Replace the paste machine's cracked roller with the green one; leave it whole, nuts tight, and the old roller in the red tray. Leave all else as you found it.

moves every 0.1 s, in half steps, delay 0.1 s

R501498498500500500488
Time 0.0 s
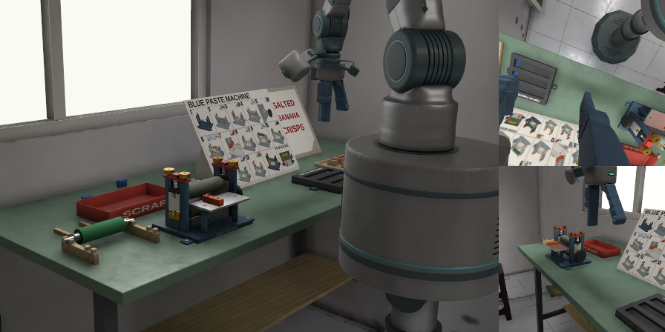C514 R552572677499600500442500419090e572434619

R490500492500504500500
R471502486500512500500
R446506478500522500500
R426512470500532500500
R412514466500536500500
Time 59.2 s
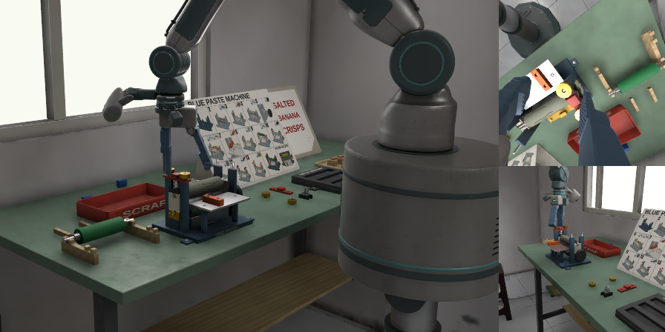C514 R457592604500600500400500500078e514454589

R514498532
R510498533
R502498532
R493498533
R485498533
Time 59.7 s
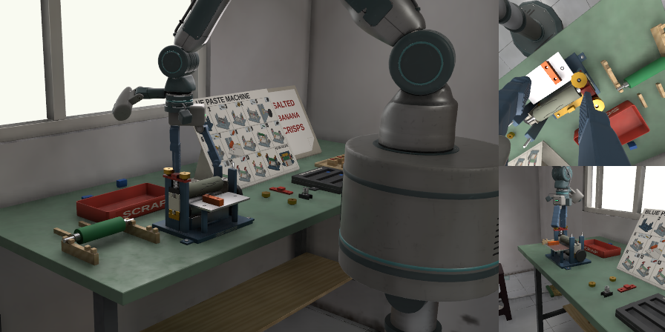C514 R461592611501600500400501500078e516453593

R480498527
R479498518
R473498512
R465498503
R469498492
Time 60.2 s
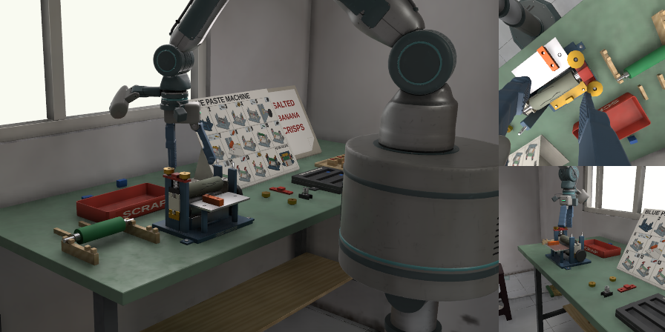C514 R456592617501600500400501500078e514456596

R479498480
R488498473
R498498468
R503498467
R502496469
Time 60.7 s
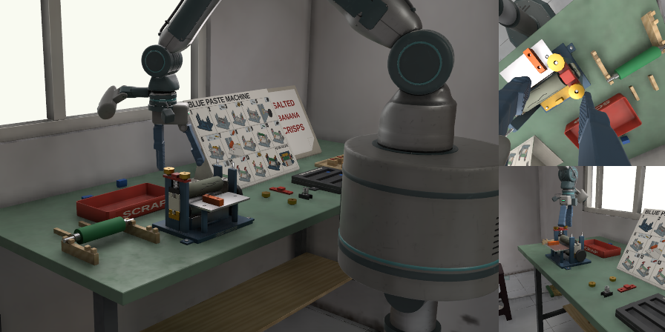C514 R451592613501600500400501500078e512458593

R501496471
R507498473
R513498475
R521496482
R531496489
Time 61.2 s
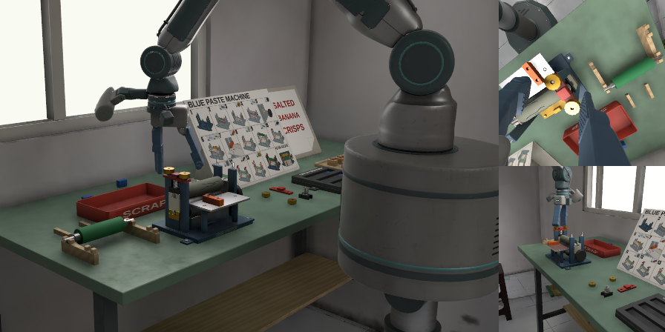C514 R451592605500600501400500500078e512456589

R534496501
R535498510
R527498520
R520498528
R514498532
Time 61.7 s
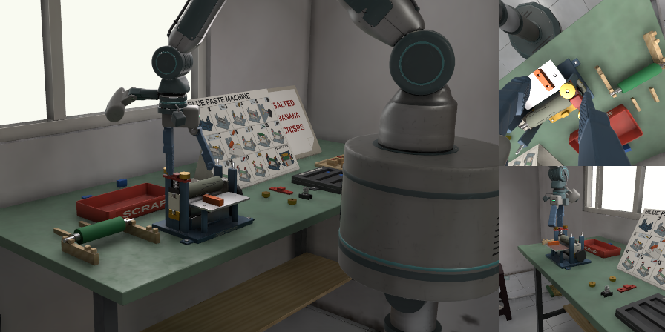C514 R458592605500600500400500500078e515453589

R510498533
R502498532
R491498533
R483498532
R478496528
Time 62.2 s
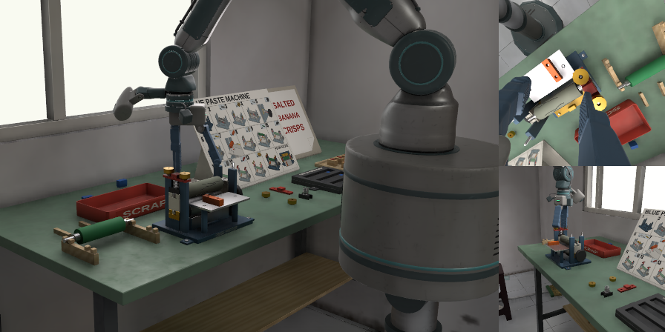C514 R461592612501600500400501500078e516454594

R476496519
R473496512
R468498502
R469498492
R477498480
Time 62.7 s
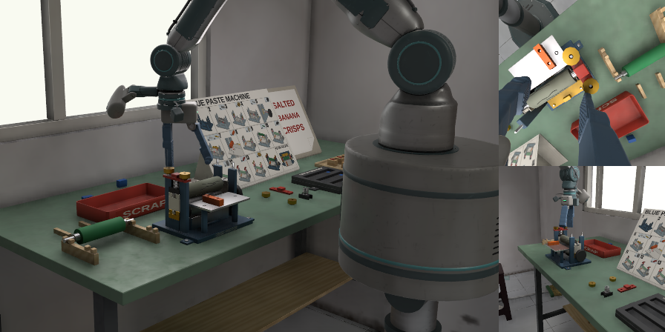C514 R454592618501600500400501500078e514457596

R486498472
R498498468
R503496467
R502496469
R503498472
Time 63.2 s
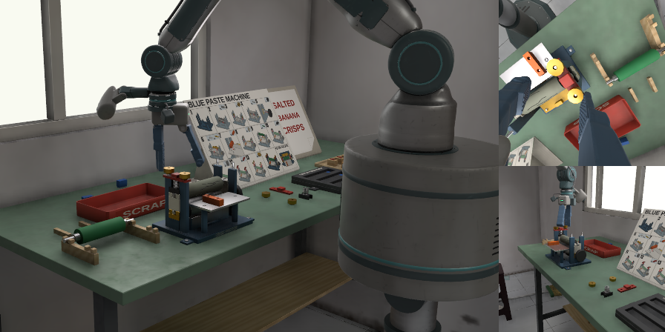C514 R451592611500600501400500500078e512458592

R507498473
R513496475
R522496480
R531498489
R534498501
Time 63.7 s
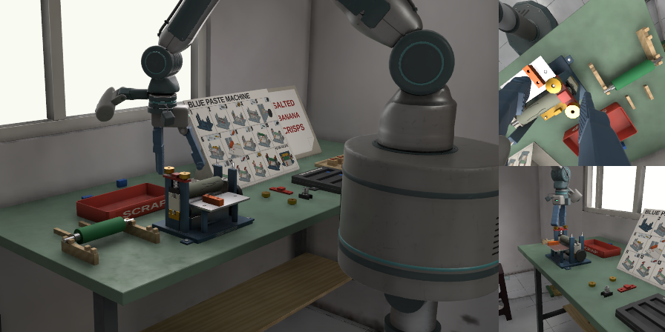C514 R452592604500600501400500500078e513456588

R532498511
R525496519
R521496526
R514498532
R509498535500498500500
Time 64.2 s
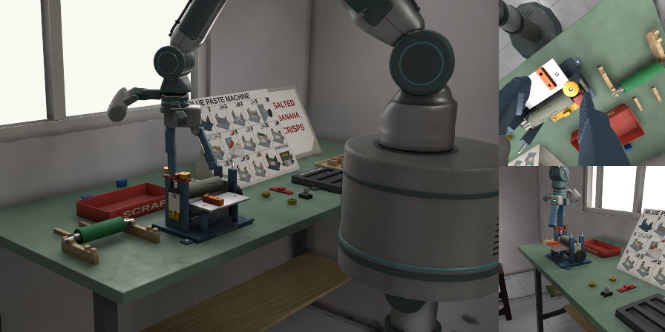C514 R459592606500600500400500500078e515453590

R499498535500484500500
R487498538499468502500
R473498537501460503500
R464496530501460503500
R464496513502460501500
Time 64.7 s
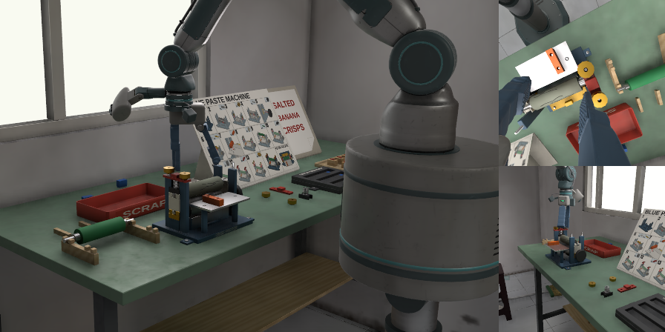C514 R459592615500600500402500481078e515455595

R461496504501460503500
R460498487499460502500
R467498472499460502460
R486498466499460502500
R504498463499458502500
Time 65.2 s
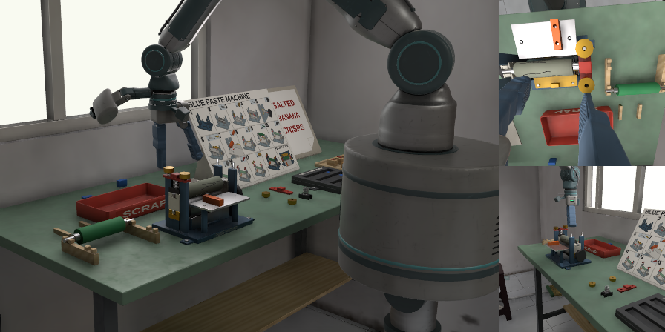C514 R449592616500600500415501447078e512459594

R519496468498458499500
R524496474498462499500
R526498479498476499500
R524498481
R517496489
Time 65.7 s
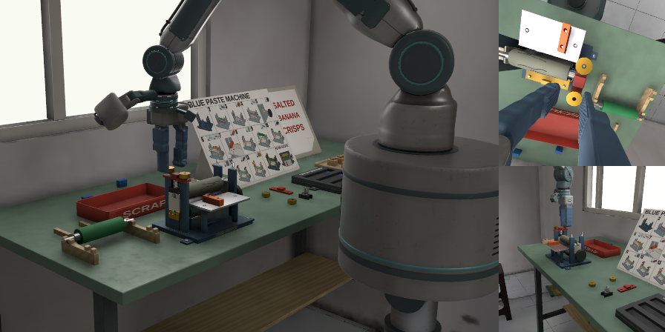C514 R452592608500600500437500423038e513456591

hold
hold
R502498501
R500500500
R493504502
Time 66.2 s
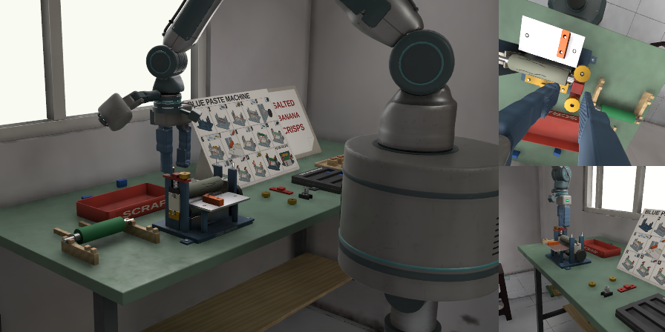C514 R454592606500600500437500422038e513455590

R485508506
R489508509
R495506509
hold
hold
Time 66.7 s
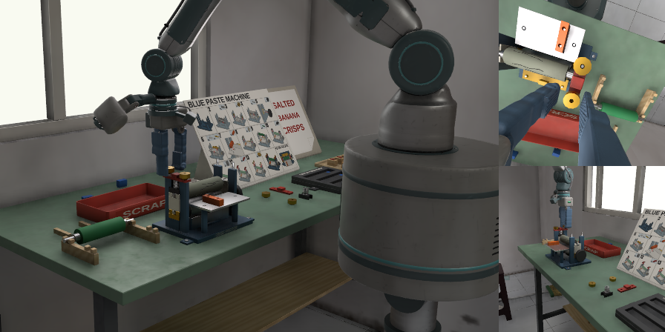C514 R451594608500600500437500422038e511458591

R504496501500500500495
hold
hold
hold
R504498501502500501485
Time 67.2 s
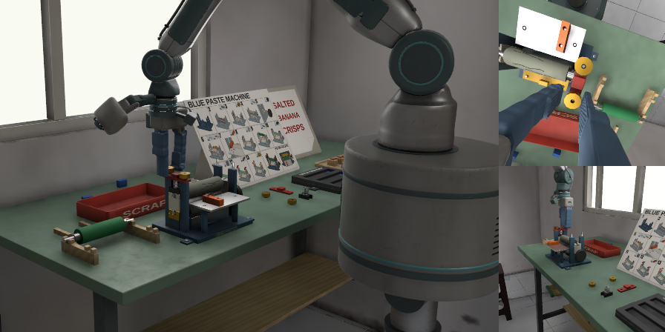C514 R451594608500600500437500422033e511458591

hold
R501498498499500502500
hold
R501496498
R501486498
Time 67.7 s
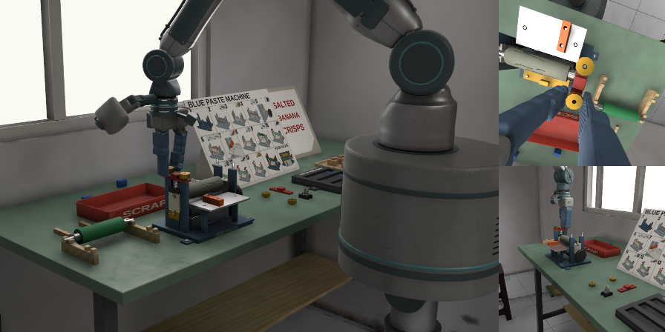C514 R452595608500600500437500422024e511458591

R501472498
R503464499
R503466499
R504478501
R502490501
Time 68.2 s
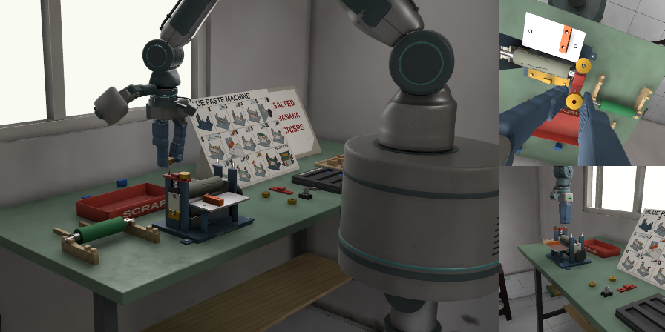C514 R452588608500600500437500422024e514455590

hold
hold
R497494484
R489492465
R482508441497500501500
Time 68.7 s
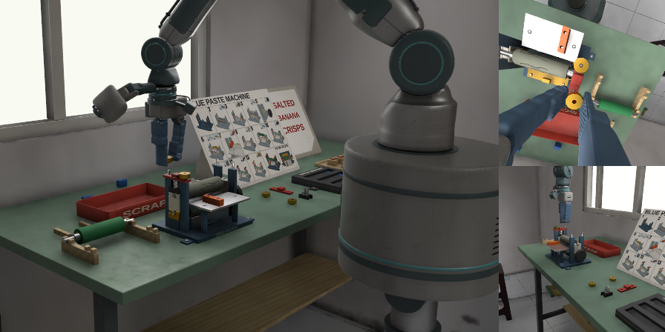C514 R451588606500600500437500422024e514454590

R478530429
R474554426497500503500
R473568430496500505500
R480580434494500504500
R481584439494500504500
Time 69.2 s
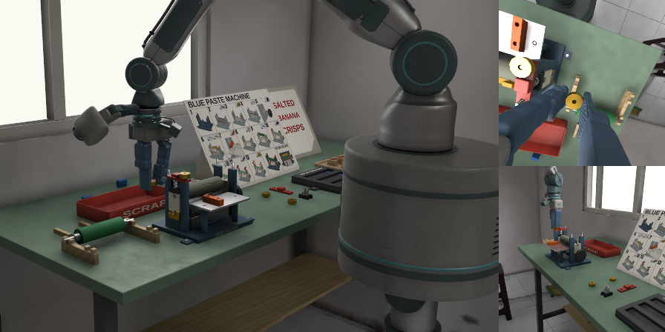C514 R444600588499600498437497423024e507461582

R481586443496500505500
R483586446496500505500
R486582453
R489574463497500503500
R494556479497500503500
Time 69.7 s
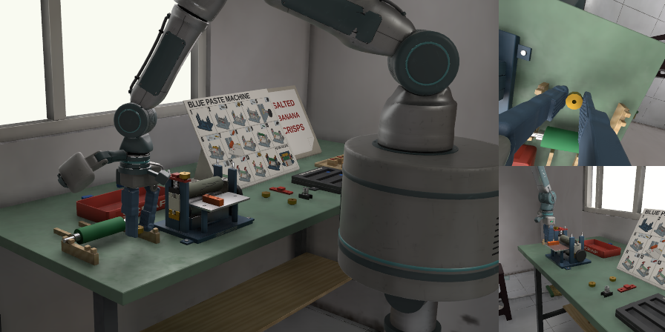C514 R438623574497600495437494423024e496478575

R500536494
R502518501
R504510501499500502514
R502504501500500500508
hold
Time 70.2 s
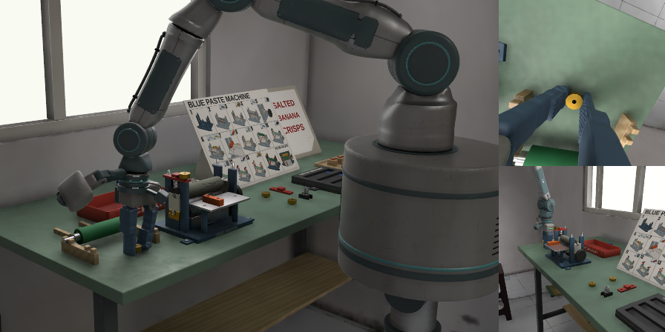C514 R438630573495600494437492423027e492486574

hold
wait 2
R501480498
R499458496
R499426497
R502404501502500501500
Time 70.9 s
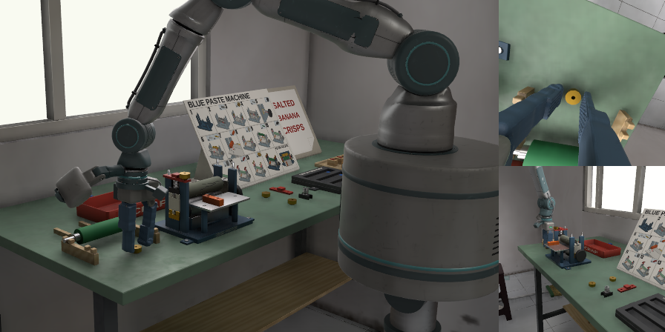C514 R437627572496600494437492423032e493483574

R505388504503500499500
R506386506503500499540
R507388511501500498540
R508388513501500496540
R513388519501500496540
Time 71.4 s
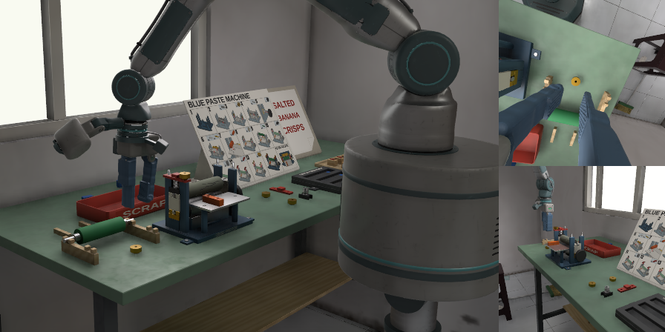C514 R438600573495600495437493423033e504464573

R515388524503500497527
R521392532
R526400543
R534412556501500498500
R540428569503500497500
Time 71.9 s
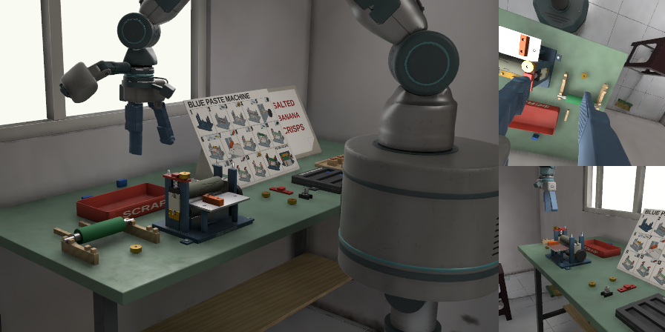C514 R442573580497600497437495423078e517448576

R547454579
R550482584
R548512577501500496500
R539538564
R530568548503500499500
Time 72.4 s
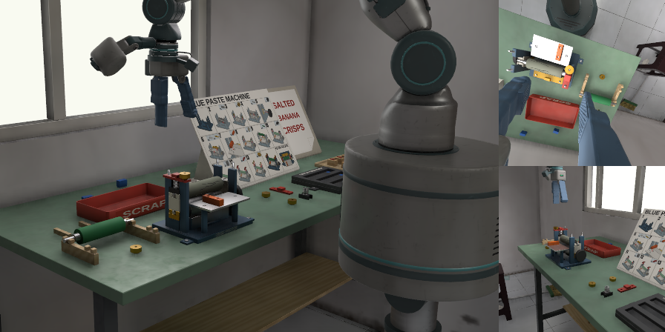C514 R453564600498600498437497422078e527441583

R524588536503500499500
R516596522503500499500
R509588511503500499500
R505564504
R504540499502500501500
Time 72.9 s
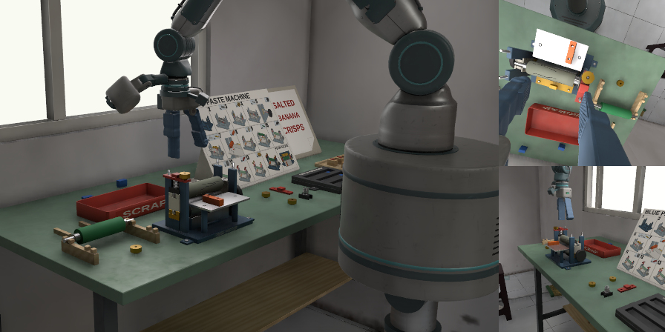C514 R458585608500600499437499422078e518450590

R504522499
R504512499
hold
hold
hold
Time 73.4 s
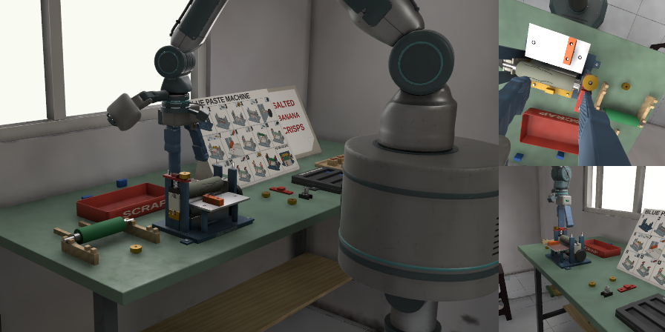C514 R458592608500600500437500422078e515454591

R503498486
R503498473
R506496468
R513496473
R525498475
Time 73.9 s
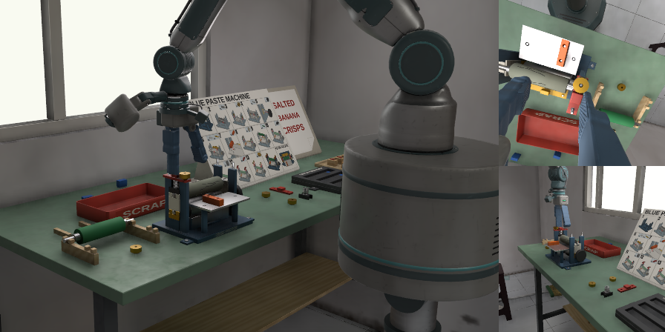C514 R458592604500600500437500422078e515453589

R530498479
R527496482
R527498484
R526498486
R529498491
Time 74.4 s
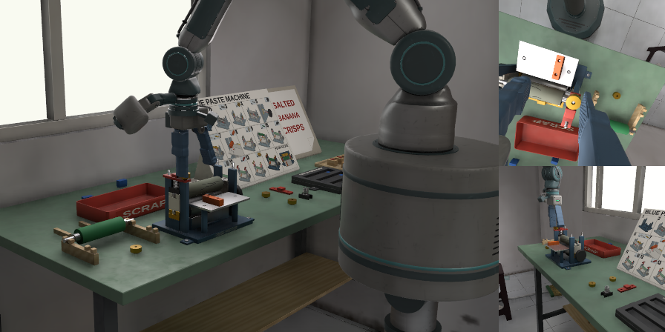C514 R464592598500600500437500422078e517450586

R531496502
R528496516
R523498527
R512498532
R501498534
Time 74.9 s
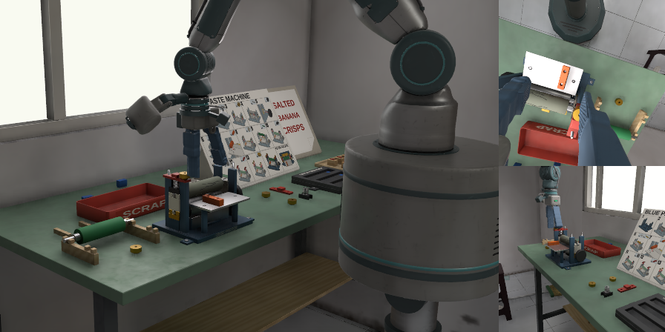C514 R471592600500600499437500422078e520448587

R488498534
R481498532
R481498525
R476498521
R470498515
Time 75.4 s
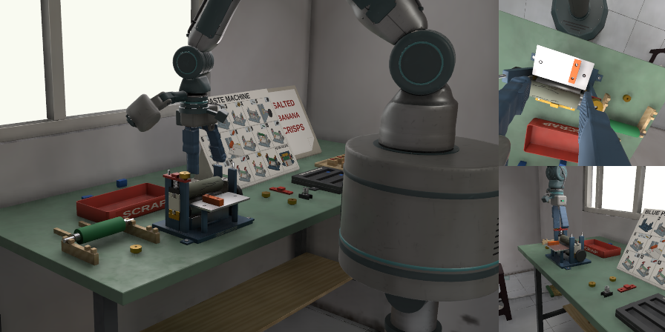C514 R469592607501600499437500422078e519449591

R466498507
R468500502
R472498495
R474498485
R479498476
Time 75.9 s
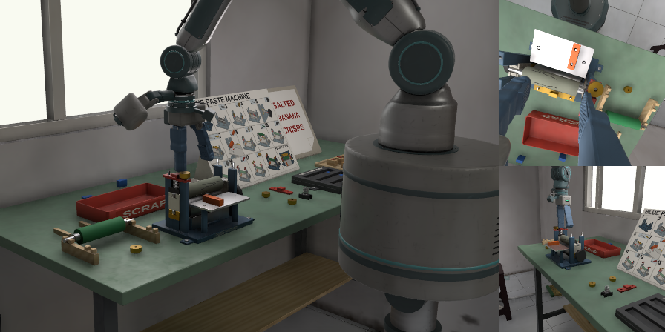C514 R461592609501600500437500422078e517452592

R489498471
R501498471
R513498473
R523498476500500500500
R528498480
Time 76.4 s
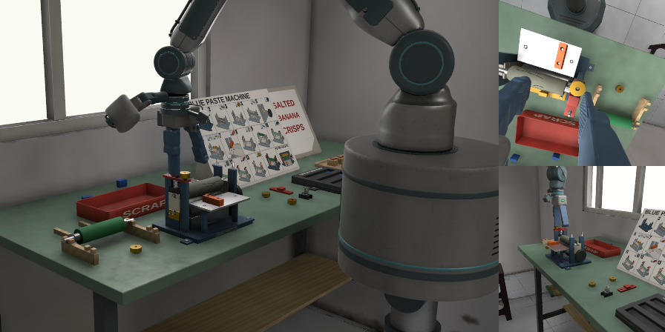C514 R459592602500600500437500422078e515452588

R527496484
R527498484
R528498486
R529498489
R531498502
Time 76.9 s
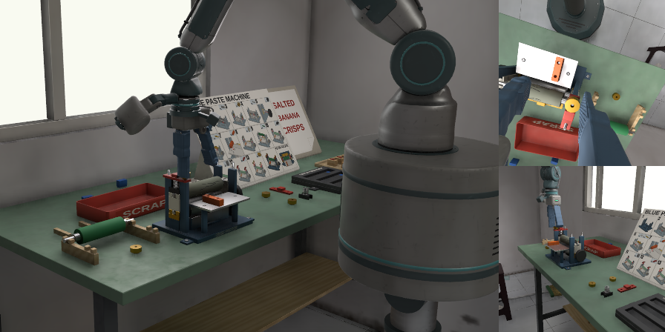C514 R466592597500600500437500422078e518449585

R528496516
R523498527
R512498532
R502498532
R491498533
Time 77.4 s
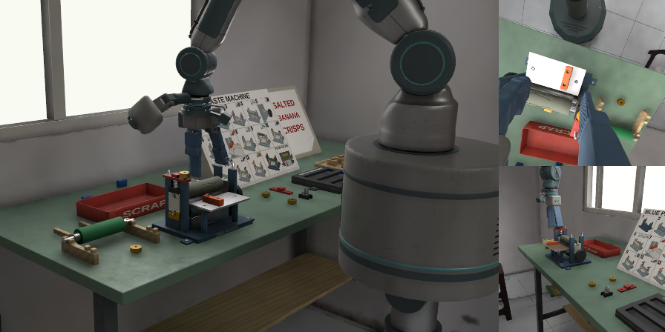C514 R472592601500600500437500422078e520448587

R483498530
R483498526
R476496521
R470496515
R464498507
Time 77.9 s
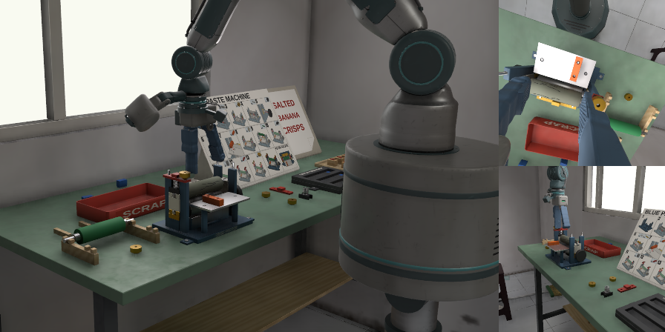C514 R468592608501600500437500422078e519450591

R466498499
R473498493
R474496485
R479496476
R489498471
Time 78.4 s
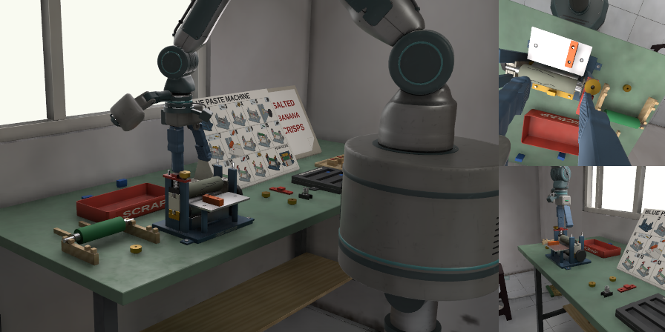C514 R460592608500600500437501422078e516453591

R501498473
R513498473
R523498476
R530498481
R527496482
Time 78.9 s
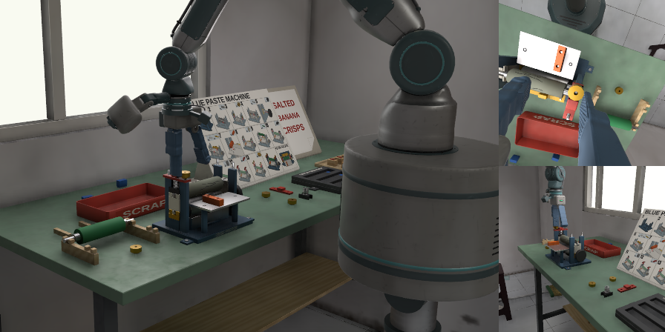C514 R461592601500600501437500422078e516452587

R527496482
R529498484
R529498491
R530498504
R528496516
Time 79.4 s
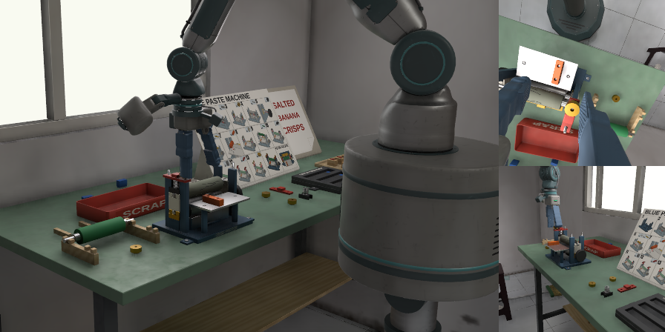C514 R467592597500600500437500422078e518449585

R523498527
R512498532
R502498532
R488498534
R481498530
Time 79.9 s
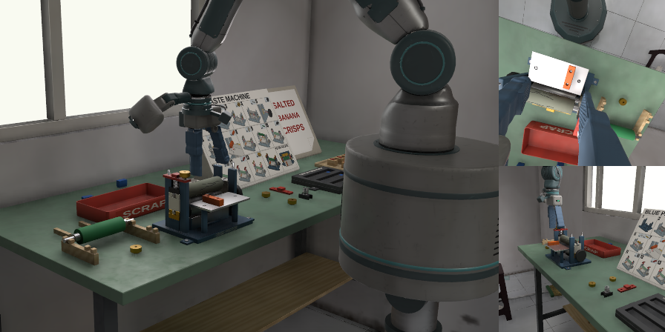C514 R471592603500600500437500422078e520448588

R481498525
R476498519
R470498515
R466498507
R465498499
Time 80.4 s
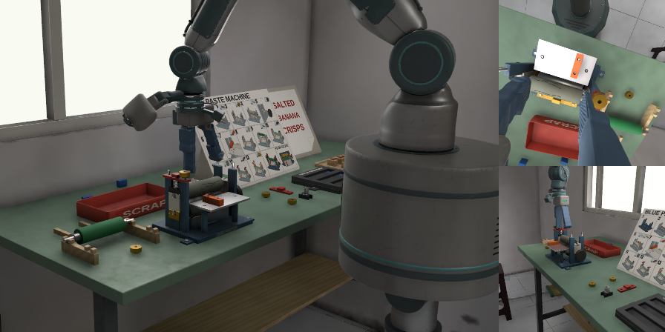C514 R466592609500600500437500422078e519450592

R473498493
R474496485
R479496476
R487498470499500502460
R501498471
